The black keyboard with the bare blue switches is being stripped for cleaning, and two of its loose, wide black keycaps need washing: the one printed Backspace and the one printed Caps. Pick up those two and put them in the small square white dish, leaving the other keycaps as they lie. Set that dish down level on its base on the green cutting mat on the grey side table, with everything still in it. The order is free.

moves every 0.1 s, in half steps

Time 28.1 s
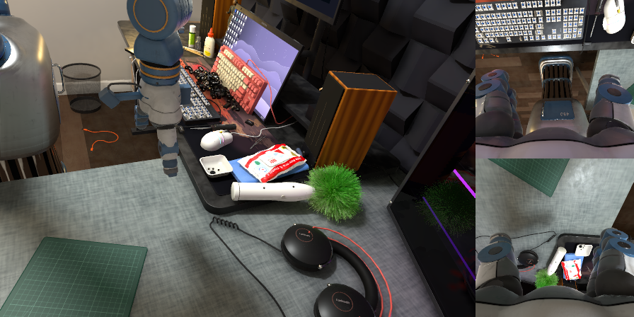C537 R479584366500600500457500590114t500428616i515570617m485570617e419482380 L462570501500600500544500410114t500572616i515429617m485429617e391485504

hold
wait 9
R500504500 L500504500
R500514500e500514500 L500514500e500514500
R500528500e498530501 L500528500e498530501
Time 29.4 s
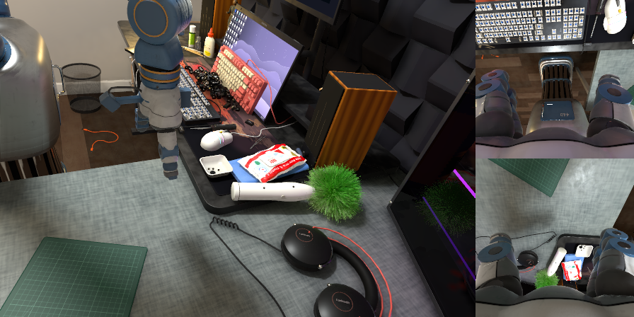C537 R479587366500600500457500590114t500428616i515570617m485570617e420483380 L462573501500600500544500410114t500572616i515429617m485429617e391486504

R497540499e498540501 L498540501e500540500
R499548498e502544499 L500548500e502542499
R500548500e504544498 L499548498e502542499
R500542500e500540500 L499540498e500540500
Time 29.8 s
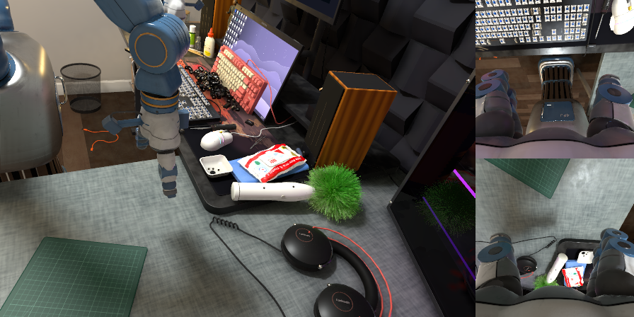C537 R479597366500600500457500590114t500428616i515570617m485570617e420493380 L462583501500600500544500410114t500572616i515429617m485429617e392496504

R498540501e500540500 L498540501e500540500
R498540501e500540500 L498540501e500540500
R500538500e500540500 L500538500e500540500
R499536498e498538501 L500536500e498538501
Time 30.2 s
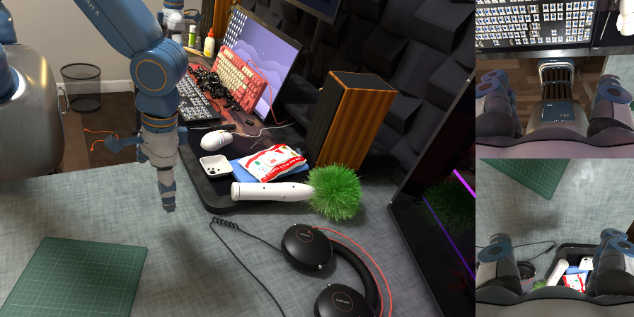C537 R479606366500600500457500590114t500428616i515570617m485570617e420502380 L462592501500600500544500410114t500572616i515429617m485429617e392505504

R499536498e498538501 L499536498e498538501
R500538500e500540500 L499538498e500540500
R500540500e500540500 L500538500e500540500
R500534500e497538499 L500534500e498538501
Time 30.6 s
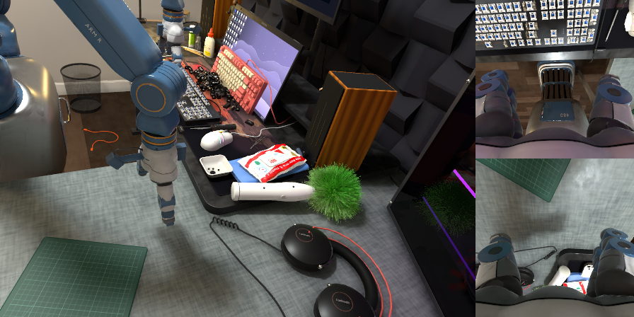C537 R479615366500600500457500590114t500428616i515570617m485570617e420511380 L462601500500600500544500410114t500572616i515429617m485429617e392514504

R498520501e494530501 L498522501e496530500
hold
R500500500
hold
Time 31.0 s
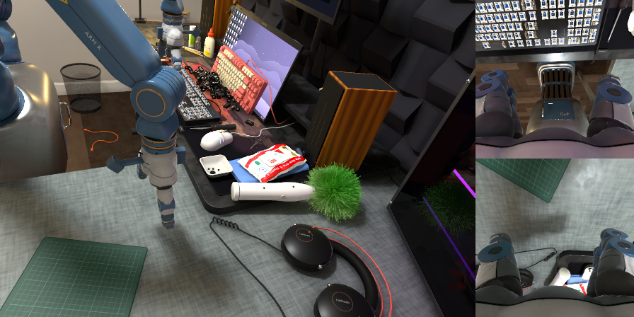C537 R479616366500600500457500590114t500428616i515570617m485570617e419514380 L462602501501600500544499410114t500572616i515429617m485429617e391517504

hold
hold
R497504517500510500500t500502500i500497500m500497500 L482500523
R495508539502520499500t500509500i500491500m500491500 L463500546
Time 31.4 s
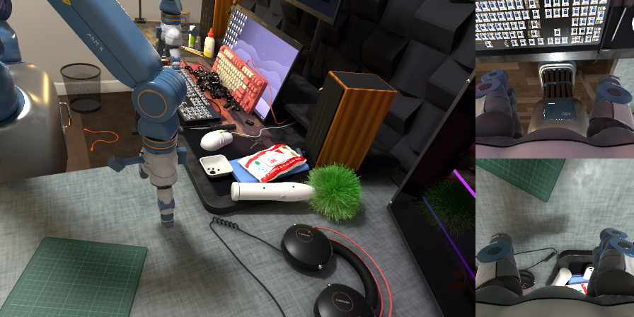C537 R479617369500600500462500592114t500430616i515569618m485569618e420514381 L460603504500600500544500410114t500572616i515429617m485429617e390517505

R493508557503528501500t500512500i500488500m500488500 L450498560
R495510565503534501500t500511499i500489499m500489499 L444498562
R496512572503536501500t500510499i500490499m500490499 L453498553
R498512575503536501500t500511500i500489500m500489500 L466498542
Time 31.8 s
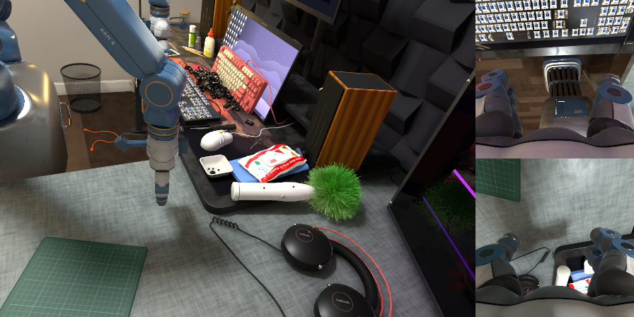C537 R478619384500600502487498599089t500443616i515555617m485555617e421513385 L449602516501600500544499410114t500572616i515429617m485429617e381512512

R496512576503536501500t500512499i500488499m500488499 L481500523
R496512576505536502500t500512497i500488497m500488497 L494500505
R496512576505536502500t500512495i500488495m500488495
R494514575503538501500t500513493i500487493m500487493
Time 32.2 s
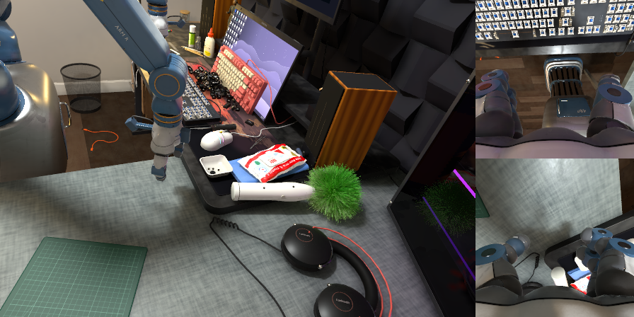C537 R477622401500600505515495599061t500457613i515541614m485541614e423513392 L448602518500600500544499410114t500572616i515429617m485429617e380511514

R494512575503538501500t500512494i500488494m500488494
R496512576504536503500t500511496i500489496m500489496
R496510576504536503500t500511498i500489498m500489498
R495508577504536503500t500503499i500497499m500497499
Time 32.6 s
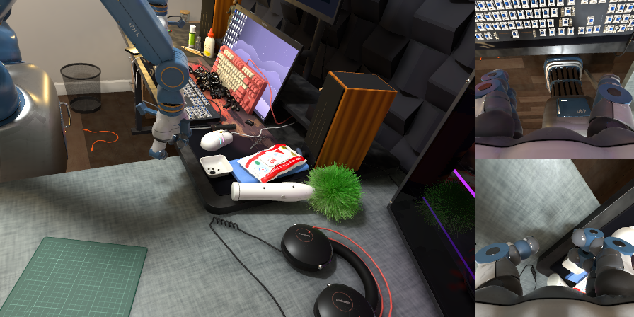C537 R476625418500600507543494590036t500470608i515529609m485529609e426513401 L448602518500600500544500410114t500572616i515429617m485429617e380511514

R495506577504536503500t500506497i500495498m500495498
R495504577504538503500t500503500i500497500m500497500
R496500576504536503500t500505498i500496499m500496499
R496496576504536503500t500500501i500499501m500499501
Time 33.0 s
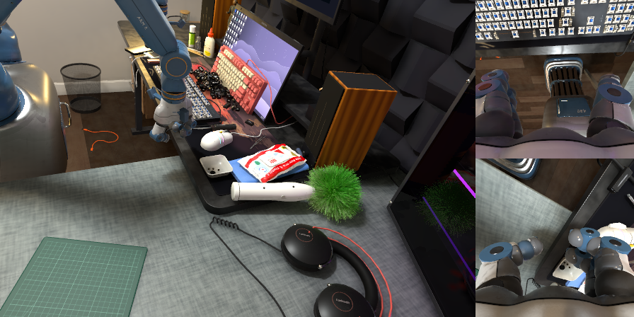C537 R475626435500600509566493574029t500474607i515525609m485525609e427514411 L448602518500600500544500410114t500572616i515429617m485429617e380511513

R495498574505536504500t500502499i500498499m500498499
R497502573505536504500t500506497i500495498m500495498
R495508573504536503500t500501500i500499500m500499500
R494512571504536503500t500503499i500498499m500498499e497510555
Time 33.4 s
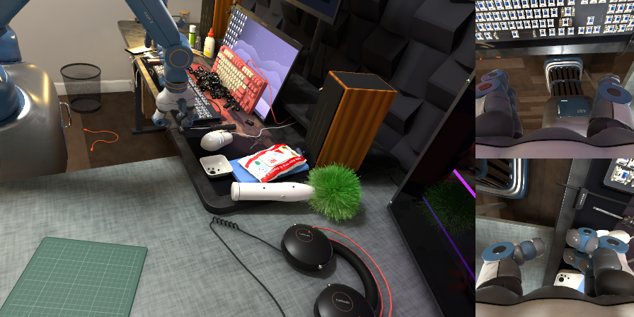C537 R474627452500599512585494553024t500476606i515523608m485523608e427515422 L448602518500600500544500410114t500572616i515429617m485429617e380511513

R494520568504536503500t500497503i500502502m500502502
R497526564504532503500t500497502
R498526553504526503500
R498522539504518503500
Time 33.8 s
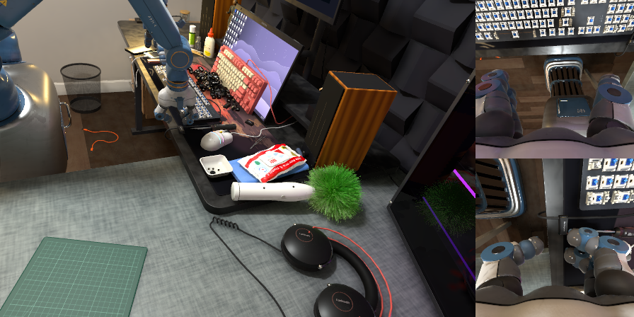C537 R474632465501599514595495532028t500474608i515524609m485524609e428519433 L448602518500600500544500410114t500572616i515429617m485429617e380511513

R498514521503510501500
R497506508
R498500501500500500500
hold
hold
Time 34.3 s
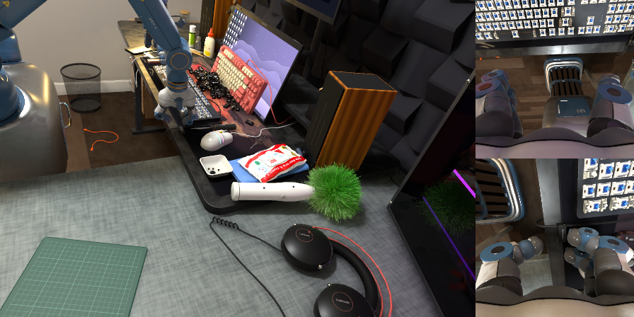C537 R474634467501599515596495529028t500474608i515525610m485525610e429521435 L448602518500600500544500410114t500572616i515429617m485429617e380511513

R510512502
R521526505
R518532504
R509530504
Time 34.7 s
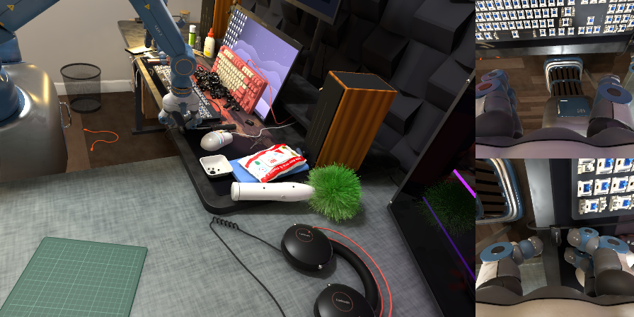C537 R477638468500599515596495529028t500474608i515525610m485525610e432525437 L448602518500600500544500410114t500572616i515429617m485429617e380511513

R503524501
R500518500
R500510500
hold
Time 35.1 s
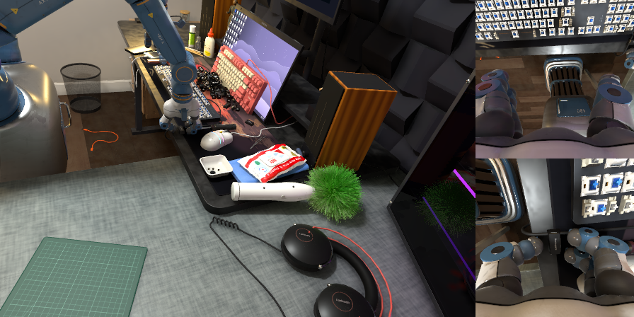C537 R477643468501599515596495529028t500474608i515525610m485524609e434528438 L448602518500600500544500410114t500572616i515429617m485429617e380511513

hold
hold
hold
Rt500505500i500495500m500495500
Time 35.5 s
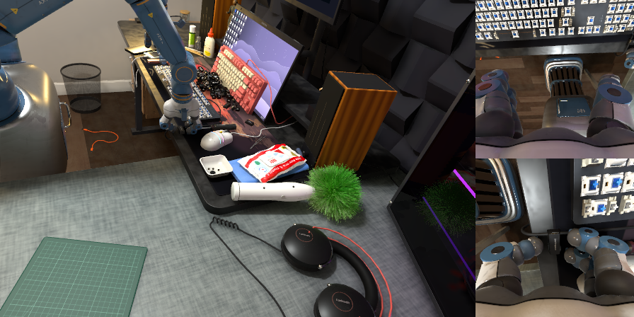C537 R477643468501599515596495529028t500474608i515525610m485524609e434528438 L448602518500600500544500410114t500572616i515429617m485429617e380511513

hold
Rt500505500i500494500m500495500
Rt500505500i500494499m500495500
Rt500505500i500494499m500495500
